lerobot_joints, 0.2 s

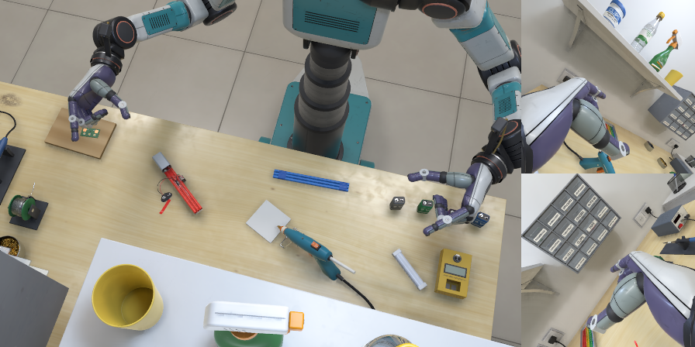R joints -16 17 46 130 75 -45 57, 416 -399 243, 75 67 -3, 66 -75 -6, 62, tips 15 -8 122, 15 102 119, 7 36 87, -9 32 79, -19 33 71. L joints -11 33 27 132 88 -42 43, 436 242 283, 34 -93 -14, -93 -32 -15, 62, tips 15 8 122, 15 -102 119, 7 -37 87, -9 -31 78, -19 -32 71. Torso joints 355. Camera 821 71 1231, -36 -12 -92, -26 97 -2
{"right_j1.pos": -16.1, "right_j2.pos": 17.3, "right_j3.pos": 46.2, "right_j4.pos": 129.6, "right_j5.pos": 74.7, "right_j6.pos": -44.7, "right_j7.pos": 56.7, "right_grip.pos": 66, "right_thumb_x.pos": 15.1, "right_thumb_y.pos": -7.8, "right_thumb_z.pos": 122.1, "right_index_x.pos": 15.4, "right_index_y.pos": 101.7, "right_index_z.pos": 119.1, "right_middle_x.pos": 6.5, "right_middle_y.pos": 36.5, "right_middle_z.pos": 86.6, "right_ring_x.pos": -8.5, "right_ring_y.pos": 31.6, "right_ring_z.pos": 78.8, "right_little_x.pos": -18.6, "right_little_y.pos": 32.5, "right_little_z.pos": 71.4, "left_j1.pos": -11.3, "left_j2.pos": 33.5, "left_j3.pos": 27.4, "left_j4.pos": 132.5, "left_j5.pos": 88.0, "left_j6.pos": -42.1, "left_j7.pos": 43.3, "left_grip.pos": 66, "left_thumb_x.pos": 15.0, "left_thumb_y.pos": 7.8, "left_thumb_z.pos": 122.0, "left_index_x.pos": 15.4, "left_index_y.pos": -101.6, "left_index_z.pos": 119.1, "left_middle_x.pos": 6.5, "left_middle_y.pos": -36.5, "left_middle_z.pos": 86.6, "left_ring_x.pos": -8.5, "left_ring_y.pos": -31.5, "left_ring_z.pos": 78.3, "left_little_x.pos": -18.6, "left_little_y.pos": -32.2, "left_little_z.pos": 71.0, "t1.pos": 355.0}

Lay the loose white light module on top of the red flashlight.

{"right_j1.pos": -19.7, "right_j2.pos": 19.6, "right_j3.pos": 45.6, "right_j4.pos": 128.0, "right_j5.pos": 83.1, "right_j6.pos": -43.4, "right_j7.pos": 36.9, "right_grip.pos": 52, "right_thumb_x.pos": 15.0, "right_thumb_y.pos": 2.9, "right_thumb_z.pos": 122.1, "right_index_x.pos": 15.0, "right_index_y.pos": 92.0, "right_index_z.pos": 122.2, "right_middle_x.pos": 6.6, "right_middle_y.pos": 36.4, "right_middle_z.pos": 86.4, "right_ring_x.pos": -8.6, "right_ring_y.pos": 31.7, "right_ring_z.pos": 77.7, "right_little_x.pos": -18.0, "right_little_y.pos": 32.4, "right_little_z.pos": 71.2, "left_j1.pos": -8.0, "left_j2.pos": 37.6, "left_j3.pos": 24.9, "left_j4.pos": 123.4, "left_j5.pos": 98.0, "left_j6.pos": -48.4, "left_j7.pos": 26.9, "left_grip.pos": 52, "left_thumb_x.pos": 15.0, "left_thumb_y.pos": -2.8, "left_thumb_z.pos": 122.0, "left_index_x.pos": 15.0, "left_index_y.pos": -92.0, "left_index_z.pos": 122.2, "left_middle_x.pos": 6.6, "left_middle_y.pos": -36.5, "left_middle_z.pos": 86.4, "left_ring_x.pos": -8.7, "left_ring_y.pos": -31.3, "left_ring_z.pos": 78.1, "left_little_x.pos": -18.1, "left_little_y.pos": -32.4, "left_little_z.pos": 71.2, "t1.pos": 355.0}
